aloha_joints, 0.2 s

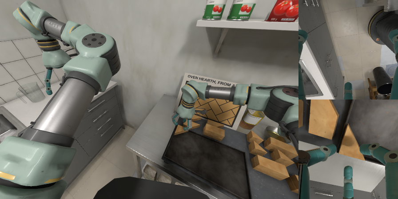R joints 96 25 -108 89 -110 89 68, 537 -120 124, 0 0 -100, -85 52 0, 47, tips 0 -32 146, 27 16 146, -27 16 146. L joints 111 -10 83 81 -63 -129 62, 485 435 379, 0 0 -100, 0 -100 0, 142, tips 0 82 147, 71 -41 147, -71 -41 147. Torso joints 486. Base. Camera 113 13 633, 77 11 -63, 14 -99 0
[1.939, -0.172, 1.451, 1.413, -1.092, -2.259, 1.083, 1.00, 0.000, 0.082, 0.147, 0.071, -0.041, 0.147, -0.071, -0.041, 0.147, 1.670, 0.438, -1.886, 1.560, -1.929, 1.545, 1.193, 0.33, 0.000, -0.032, 0.146, 0.027, 0.016, 0.146, -0.027, 0.016, 0.146, 0.486, 0.000, 0.000, 0.000]

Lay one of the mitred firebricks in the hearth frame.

[1.939, -0.172, 1.451, 1.413, -1.092, -2.259, 1.083, 1.00, 0.000, 0.082, 0.147, 0.071, -0.041, 0.147, -0.071, -0.041, 0.147, 1.684, 0.438, -1.904, 1.536, -1.904, 1.536, 0.989, 0.35, 0.000, -0.032, 0.146, 0.028, 0.017, 0.146, -0.029, 0.016, 0.146, 0.486, 0.000, 0.000, 0.000]
